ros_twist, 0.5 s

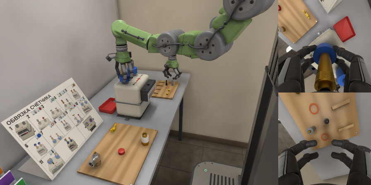R 455 -481 745, 0 0 -100, 94 -34 0, 33, tips 18 -25 130, 18 24 131, -18 24 130, -18 -24 131. L 612 -11 941, 1 2 -100, 77 -64 -1, 40, tips 18 28 146, 18 -28 146, -18 -29 146, -18 29 146. Base. Camera 147 891 1370, 35 -81 -46, -93 -36 -7

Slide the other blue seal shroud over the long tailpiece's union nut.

right_twist: {linear: {x: 0.001, y: -0.002, z: -0.040}, angular: {x: 0.00, y: 0.00, z: 0.00}}
right_gripper: {position: 0.033}
right_thumb: {thumb_x: 0.000, thumb_y: 0.000, thumb_z: 0.000}
right_index: {index_x: 0.000, index_y: 0.000, index_z: 0.000}
right_middle: {middle_x: 0.000, middle_y: 0.000, middle_z: 0.000}
right_ring: {ring_x: 0.000, ring_y: 0.000, ring_z: 0.000}
left_twist: {linear: {x: 0.002, y: 0.000, z: 0.001}, angular: {x: 0.00, y: 0.00, z: 0.00}}
left_gripper: {position: 0.028}
left_thumb: {thumb_x: 0.003, thumb_y: 0.049, thumb_z: 0.016}
left_index: {index_x: -0.008, index_y: -0.068, index_z: 0.028}
left_middle: {middle_x: -0.008, middle_y: -0.069, middle_z: 0.024}
left_ring: {ring_x: -0.008, ring_y: 0.068, ring_z: 0.026}
cmd_vel: {linear: {x: 0.000, y: 0.000}, angular: {z: 0.000}}
